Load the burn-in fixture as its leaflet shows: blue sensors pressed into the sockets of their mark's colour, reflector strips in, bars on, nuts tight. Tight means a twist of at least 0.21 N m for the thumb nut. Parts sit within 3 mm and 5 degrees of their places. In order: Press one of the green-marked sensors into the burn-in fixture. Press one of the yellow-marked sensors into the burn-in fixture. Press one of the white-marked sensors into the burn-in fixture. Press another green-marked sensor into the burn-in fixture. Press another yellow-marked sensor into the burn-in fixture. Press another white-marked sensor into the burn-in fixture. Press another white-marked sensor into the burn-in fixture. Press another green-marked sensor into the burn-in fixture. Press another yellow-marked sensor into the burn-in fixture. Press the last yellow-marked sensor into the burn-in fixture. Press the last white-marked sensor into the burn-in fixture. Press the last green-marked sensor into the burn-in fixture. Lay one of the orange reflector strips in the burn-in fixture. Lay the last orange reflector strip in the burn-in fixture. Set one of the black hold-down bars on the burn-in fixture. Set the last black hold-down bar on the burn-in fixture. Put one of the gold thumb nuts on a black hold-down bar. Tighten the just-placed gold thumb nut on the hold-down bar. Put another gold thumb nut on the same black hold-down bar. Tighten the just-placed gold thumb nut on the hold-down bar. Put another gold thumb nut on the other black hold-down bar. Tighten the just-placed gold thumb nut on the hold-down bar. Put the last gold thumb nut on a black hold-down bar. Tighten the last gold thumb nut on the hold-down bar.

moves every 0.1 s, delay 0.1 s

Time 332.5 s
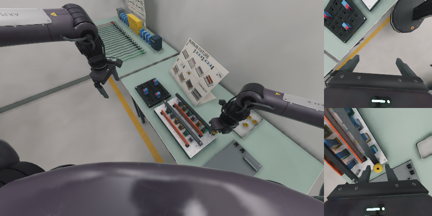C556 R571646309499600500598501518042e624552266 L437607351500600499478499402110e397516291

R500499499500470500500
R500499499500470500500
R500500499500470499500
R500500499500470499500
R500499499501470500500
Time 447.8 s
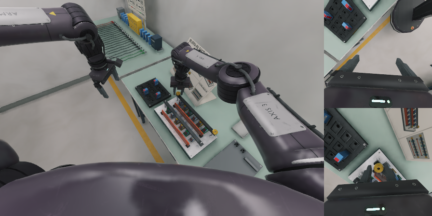C556 R526646375500600499600500499037e552555308 L437607351501600499478499402110e398516290

R502499497500465500500
R501499497501460500500
R501499497500458500500
R502500496500458500500
R501499497500458500500
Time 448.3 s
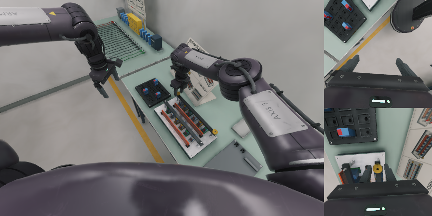C556 R526646375500600499577500564037e552553309 L437607351501600499478499402110e397516290

R503499497500458500500
R501499496500458500500
R501499497500459500500
R501499497500459501500e496503500
R501499498500458501500e496506500
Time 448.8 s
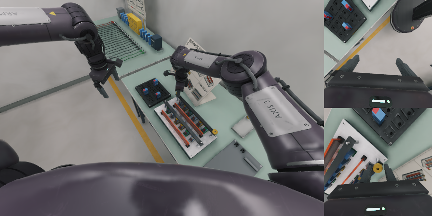C556 R526646375501600499507501600037e553549309 L437607351501600499478499402110e397516291

R502500497500458500500e496504500
R501499497501458500500e497503500
R501498498501458500500e496503500
R502500497500458500500e494504500
R501500497500458500500e495504500
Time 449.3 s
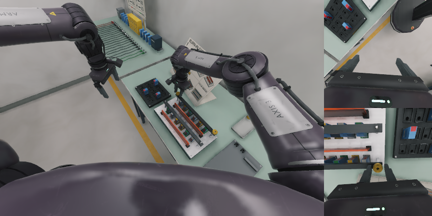C556 R526647375501600500432500574037e553549309 L437607351501600499478499402110e397516291

R501498498500459500500e494503500
R501498497500459500500e495504500
R501498497500458500500e494504500
R502500497500458500500e494503500
R502500497500458501500e495503500
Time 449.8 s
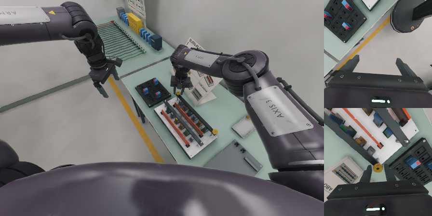C556 R526646375501600500400501502037e553549309 L437606351501600499478499402110e397516290

R501499498500458501500e495504500
R501499498500458500500e494504500
R501499497500458500500e495505500 Le503501503
R502498497500458500500e494504500
R502500496500458500500e494503500
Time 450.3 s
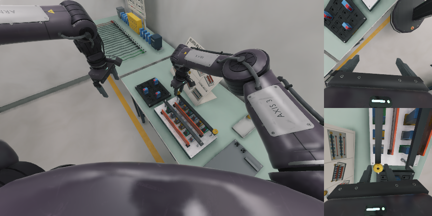C556 R526645375500600500429500429037e553548309 L437606351501600499478500402110e398516290

R501501496500458500500e494504500
R502499497500458500500e494504500
R502499498500458500500e494504500
R501499498500459501500e495501500
R501499497500465501500e495499500
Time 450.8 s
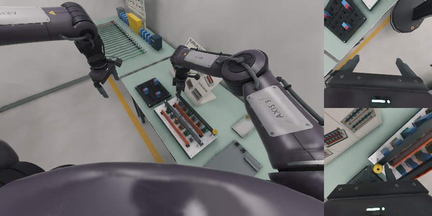C556 R526646375500600500503500400037e553548309 L437606351501600499478499402110e398516290

R502499497500474500500e494498500
R502500497500484500500e494501500
hold
R501498498
hold
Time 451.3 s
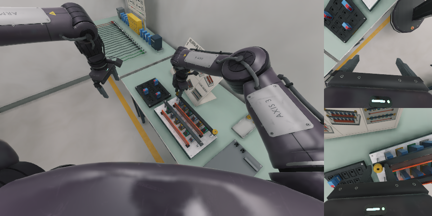C556 R526646375500600500536500407037e553546309 L437607351501600499478499402110e398516291

hold
hold
R501499498500500500497
hold
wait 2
R502499498500500500497
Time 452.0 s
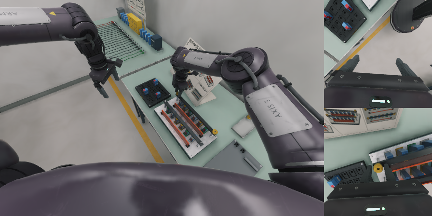C556 R526646375500600500536500407034e552547309 L437607351501600499478499402110e398516290

hold
R501499497500500500497
hold
R501499498501500500497
hold
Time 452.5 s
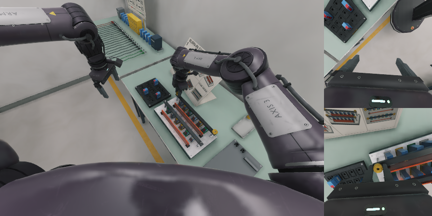C556 R526646375500600499536500407028e552547309 L437607351501600499478499402110e397516291

hold
R501499498500505500500
R501499498500514500500
R501499498500525500500
R501499498500535500500
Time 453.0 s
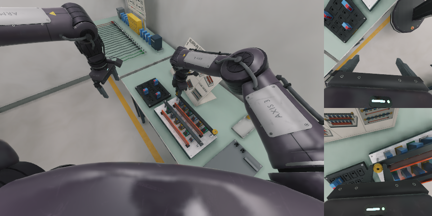C556 R526646375500600500522500402027e552548309 L437607351501600499478499402110e397516291

R501499498501541501500
R501499498501543501500
R501499498500543500500
R501499498500543500500
R501499498501543500500
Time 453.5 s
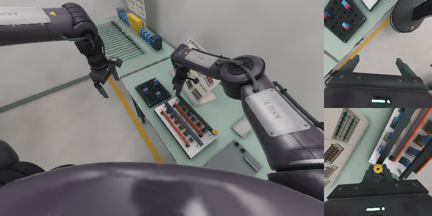C556 R526646375500600500454500411027e552552309 L437607351501600499478499402110e397516291

R502499498501543500500
R502499498500543500500
R502499497500543500500
R502499497501543500500e497502500
R502499497501543500500e498500500
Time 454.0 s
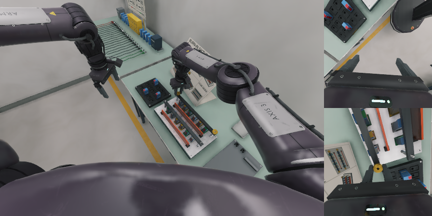C556 R526646375501600500404500473027e551556308 L437607351501600499478499402110e398516291

R502499497500543500500e494502500
R501499497500543500500e494503500
R501499497501543500500e495503499
R501500497501543500500e494503499
R501500497500543500500e492502499
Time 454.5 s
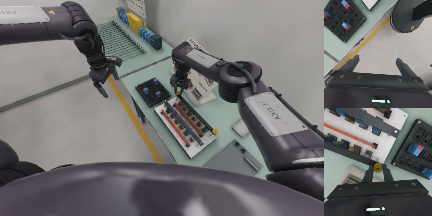C556 R526646375501600500415501553027e552556308 L437606351501600499478499402110e398516291

R501500497500542500500e493503499
R501499498500542500500e493503499
R501499498501543500500e493502499
R501499498501543500500e494502499
R501499498500543501500e494502499
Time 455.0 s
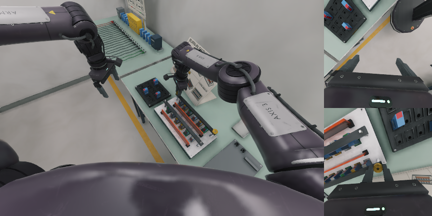C556 R526646376501600500481501598027e552555309 L437606351501600499478499402110e398516291

R501499498500543500500e493503499
R501499498501543500500e495502499
R501499498501543500500e494502499
R501499498501543500500e492502499
R501499498501543500500e494502499
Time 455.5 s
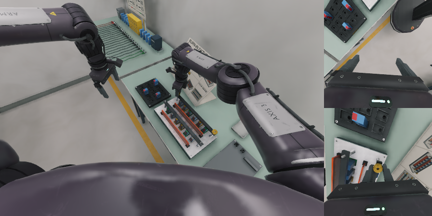C556 R526647375500600499559500581027e551556308 L437607351501600499478500402110e398516291

R501499498500543500500e493502499
R501499498500542500500e493503500
R501499498501543500500e496502499
R501499498501537500500e495502499
R501499498501527501500e496501499
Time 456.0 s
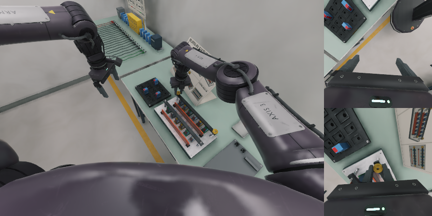C556 R526646375500600499599500511027e551555308 L437606351501600499478499402110e398516291

R501499498501516500500e497501500
Re496501500
hold
hold
R501499497500500500500
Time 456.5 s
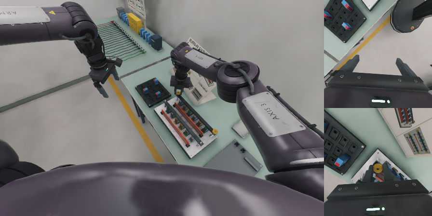C556 R526646375500600499599499484027e551555308 L437606351501600499478499402110e398516291

hold
hold
hold
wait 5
R501499497500500500510
hold
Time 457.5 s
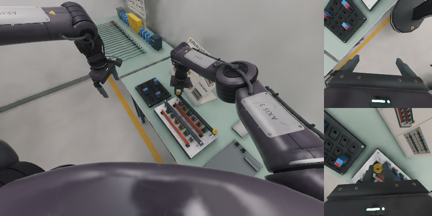C556 R526646375501600499599499484027e550555308 L437606351501600499478499402110e398516291

hold
hold
hold
hold
R502499496501497501500
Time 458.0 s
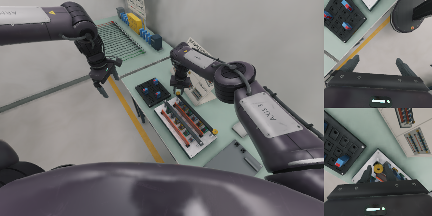C556 R526646375501600499599499484037e549555308 L437606351501600499478499402110e398516290

R503499496501489501500
R503499497501480500500
R502499497500469500500
R501499496500461500500
R500499496500458500500
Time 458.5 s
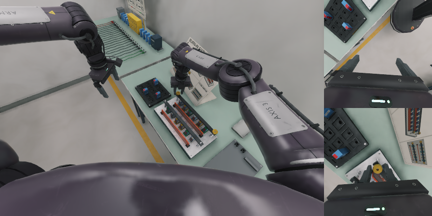C556 R527646375500600500599500514037e552553309 L437606351501600499478499402110e397516290

R502499497500458500500
R501499497500458500500
R502499497500458500500
R501499497500457500500e495500500
R501499497500457500500e495502500
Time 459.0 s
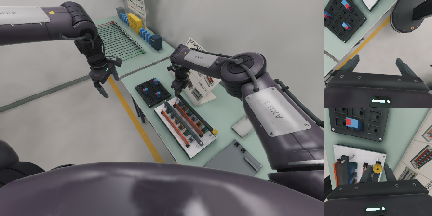C556 R527646375501600500557500582037e553549309 L437606351501600499478499402110e398516290

R502499497500458500500e496503500
R502499498500458500500e495503500
R502500497500457500500e495504500
R501499497500457500500e495505500
R502499497500458500500e495505500
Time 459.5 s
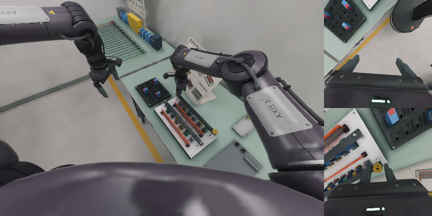C556 R526646375501600500479500598037e553549309 L437606351501600499478499402110e398516290

R501499497500457500500e495503500
R501499498500457501500e496502500
R501500497500458500500e495504500
R502499498500458500500e494504500
R502499497500457500500e495504500
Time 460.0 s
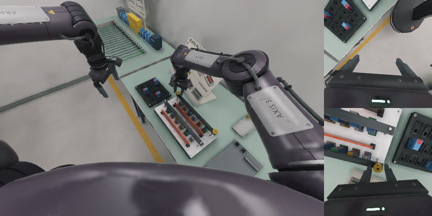C556 R526646375501600500414500551037e553548309 L437606351501600499478499402110e398516290

R501499497500457500500e495504500
R502499497500458500500e495504500
R501499497500458501500e495504500
R501499497500458501500e495503500
R502500497500457500500e494504500
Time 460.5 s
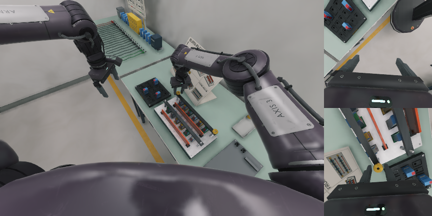C556 R526646375500600500404500472037e554548309 L437606351501600499478499402110e398516290

R502500497500457500500e494504500
R501499498500457500500e493505500
R500499498500457500500e493504500
R501499497500458500500e495503500 Le503499504
R502498497500458500500e494503500
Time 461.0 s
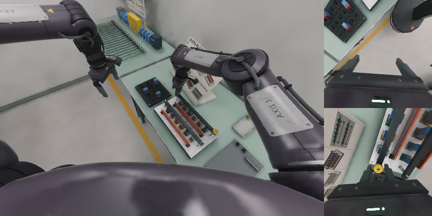C556 R526644375500600500456500410037e553547309 L437604351501600499478499402110e398515290

R502499497500457501500e495500500
R501500496500460501500
R502498497500470500500
R502499497500480500500
R501499497500490500500
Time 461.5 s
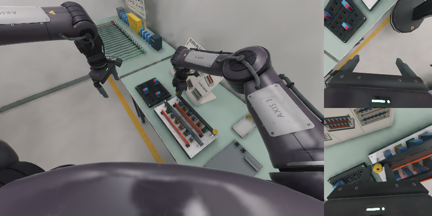C556 R526646375500600500528500404037e553546309 L437606351500600499478499402110e398516290

hold
R501499498
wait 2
R501500498
R501500498500500500497
hold
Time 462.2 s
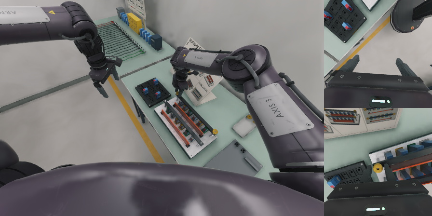C556 R526646375500600500536500407037e552545309 L437606351501600499478499402110e398516290

hold
hold
R502499498501500500497
hold
R501499498500500500497
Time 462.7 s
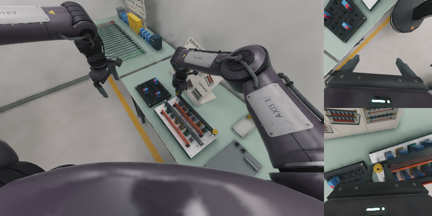C556 R526646375500600500536500407031e553545309 L437606351501600499478499402110e398516290

hold
R501499498500500500497
hold
R501499498500502501500
R501499498500509501500
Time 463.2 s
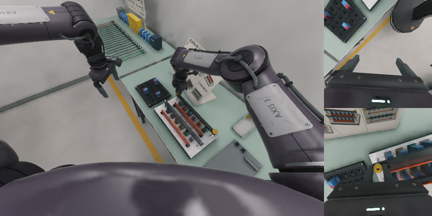C556 R526646375500600500536500407027e552545309 L437606351501600499478499402110e398516291

R501499498500517500500
R501499498501528500500
R501499498501538500500
R501499498500543500500
R501499498500543500500
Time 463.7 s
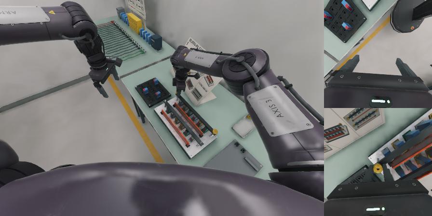C556 R526646375500600500495500400027e553548309 L437606351501600499478499402110e398516290

R501499498500543500500
R501499498501543500500
R501499498501543500500
R502499498500542501500
R502499498500543500500
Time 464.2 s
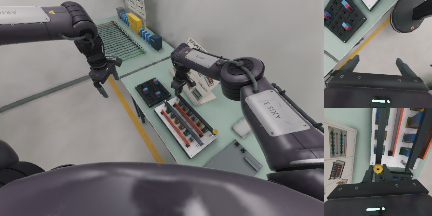C556 R526646375500600500423500436027e553553309 L437606351501600499478499402110e398516291

R502499498501543500500
R502499498501543500500e495504499
R502499498500543500500e492501499
R502499498500543500500e493501500
R502499498501542500500e496502500
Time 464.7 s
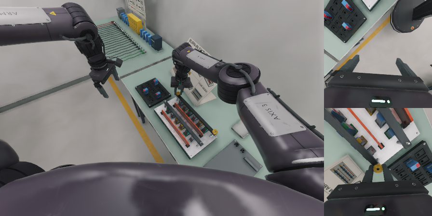C556 R526646375500600500401500513027e552555309 L437606351501600499478499402110e398516291

R502499498501543500500e495503500
R502499498501543500500e494502500
R502499498500542499500e492502500
R502499498500542500500e493502500
R501499498501543500500e496502499
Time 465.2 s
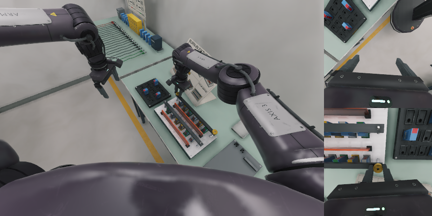C556 R526646376500600499442501581027e552556309 L437606351501600499478499402110e398516291

R501499498501543500500e495501499
R501499498500543500500e492502499
R501499498500543500500e492502499
R501499498501543500500e495502499
R501499498501543500500e495502499
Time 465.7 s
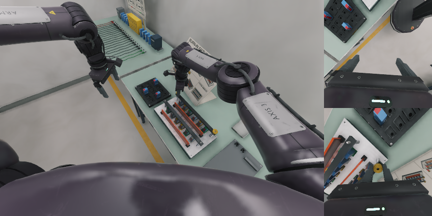C556 R526646375500600499529501596027e551556308 L437606351501600499478499402110e398515291

R501499498500542500500e492503499
R501499499500542500500e491503499
R501499499501543500500e493502499
R501499499501543500500e494501499
R501499498501542500500e494502499
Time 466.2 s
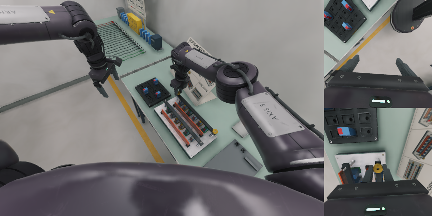C556 R526646375500600499586500551027e550556309 L437606351501600499478500402110e398516291

R501499498501540500500e496502499
R501499498501533500500e496502499
R501499498500523500500e493502500
R501499498500512500500e494502499
R501499498501503500500e496502499
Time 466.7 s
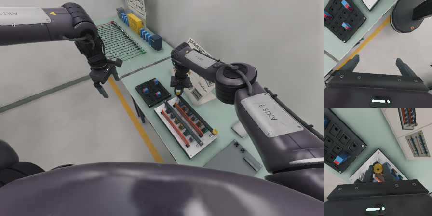C556 R526646375500600499599500487027e550555308 L437606351501600499478499402110e398516291

Re496502499
hold
R501499497500500500500
hold
hold
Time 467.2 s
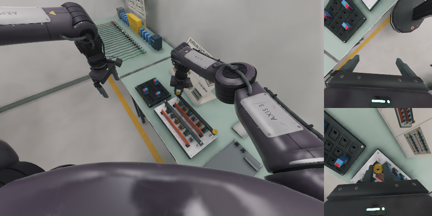C556 R526646375500600499599500483027e549556308 L437606351501600499478499402110e398516291

hold
R501499497501499500510
hold
hold
hold
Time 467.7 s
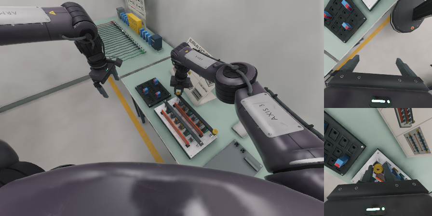C556 R526646375500600499599499484036e550556308 L437606351501600499478499402110e398516291

hold
R502498496500493501500
R502498496500484501500
R502499497500473500500
R501499497501463500500
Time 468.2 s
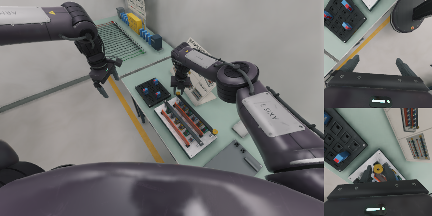C556 R526646375500600499600500501037e551555308 L437606351501600499478499402110e398516290

R501499497501458500500
R502500496500457500500
R502499497500458500500
R502498497500458500500
R502499496500458500500
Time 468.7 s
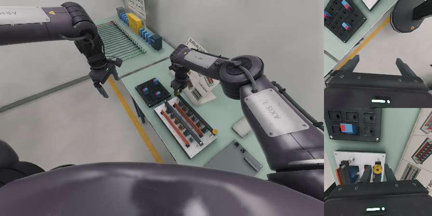C556 R526646376500600500569500573037e552551309 L437606351501600499478499402110e398516290

R501499497500457500500
R501499497500457500500e494503500
R501499498500458500500e494506499
R502500497500458500500e495505500
R501499497500457500500e495504500
